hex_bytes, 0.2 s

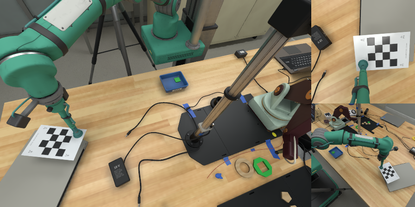R -256 524 186, -2 99 -12, -100 -2 0, 0. Camera 594, 4 85 53, 100 -5 0

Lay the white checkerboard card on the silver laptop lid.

89E8CF8B87F98218D8FFF
